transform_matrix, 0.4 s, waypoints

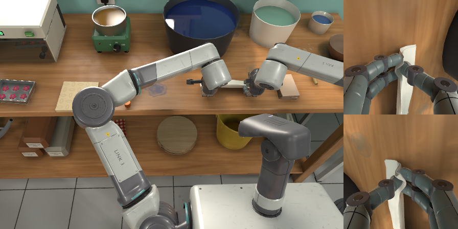R 682 -89 889, 54 -1 -84, -84 2 -54, 0, tips 0 -6 146, 12 5 147, -12 5 147. L 688 75 889, 54 -2 -84, 84 -3 54, 0, tips 0 5 144, 12 -7 146, -12 -6 146. Camera -6 238 1715, 56 -3 -83, -3 -100 2
right matrix: -0.029 -0.842 0.538 0.682 -1.000 0.025 -0.014 -0.089 -0.001 -0.538 -0.843 0.889; gripper: 0.000; thumb: 0.000 -0.006 0.146; index: 0.012 0.005 0.147; middle: -0.012 0.005 0.147
left matrix: 0.035 0.839 0.543 0.688 0.999 -0.028 -0.020 0.075 -0.002 0.544 -0.839 0.889; gripper: 0.000; thumb: 0.000 0.005 0.144; index: 0.012 -0.007 0.146; middle: -0.012 -0.006 0.146

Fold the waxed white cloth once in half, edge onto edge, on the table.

right matrix: -0.036 -0.823 0.567 0.654 -0.999 0.030 -0.020 -0.089 0.000 -0.567 -0.823 0.874; thumb: 0.000 0.006 0.140; index: 0.012 -0.006 0.142; middle: -0.012 -0.005 0.142
left matrix: 0.036 0.822 0.568 0.659 0.999 -0.030 -0.019 0.076 0.001 0.568 -0.823 0.874; thumb: 0.000 -0.001 0.140; index: 0.012 -0.001 0.143; middle: -0.012 -0.001 0.143
